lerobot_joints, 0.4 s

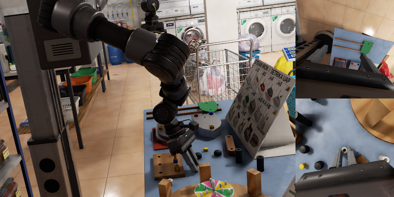R joints 67 32 -122 105 -56 -54 13, 436 -292 19, 36 -21 -91, -51 -86 0, 16. L joints 125 65 -124 136 -79 8 68, 361 401 328, -1 0 -100, 100 0 -1, 103. Torso joints 880. Base. Camera 329 -1345 582, -2 96 -28, 99 -2 -12
{"right_j1.pos": 67.3, "right_j2.pos": 31.6, "right_j3.pos": -122.3, "right_j4.pos": 104.7, "right_j5.pos": -56.5, "right_j6.pos": -53.7, "right_j7.pos": 12.8, "right_grip.pos": 15, "left_j1.pos": 124.6, "left_j2.pos": 64.9, "left_j3.pos": -124.2, "left_j4.pos": 136.0, "left_j5.pos": -78.7, "left_j6.pos": 8.4, "left_j7.pos": 67.7, "left_grip.pos": 94, "t1.pos": 880.0, "forward.pos": 0.0, "left.pos": 0.0, "turn_left.pos": 0.0}

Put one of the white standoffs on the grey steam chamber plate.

{"right_j1.pos": 69.1, "right_j2.pos": 32.3, "right_j3.pos": -121.4, "right_j4.pos": 108.1, "right_j5.pos": -61.0, "right_j6.pos": -53.6, "right_j7.pos": 16.3, "right_grip.pos": 11, "left_j1.pos": 124.6, "left_j2.pos": 64.9, "left_j3.pos": -124.2, "left_j4.pos": 136.1, "left_j5.pos": -78.7, "left_j6.pos": 8.4, "left_j7.pos": 67.7, "left_grip.pos": 94, "t1.pos": 880.0, "forward.pos": 0.1, "left.pos": 0.0, "turn_left.pos": 0.0}
